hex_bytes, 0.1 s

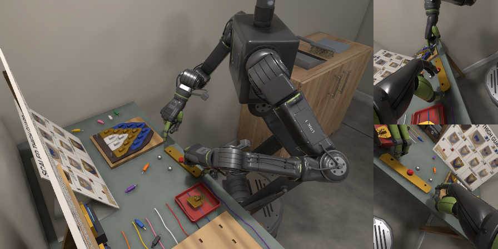R -62 706 839, 0 100 0, -72 0 -69, 0, tips 33 78 94, 29 110 121, 5 40 64, -10 37 59, -22 38 55. L 24 700 640, -17 97 20, 63 26 -74, 52, tips 15 -14 125, 23 -81 125, 6 -80 125, -10 -40 66, -21 -39 60. Base. Camera 753, -1 63 78, 100 2 0

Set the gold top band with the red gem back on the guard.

7FE802809800800800FFF80080080080080080080080080080080080080080080080080080080080080076B800800800800800800800800800800800800800800800800800800
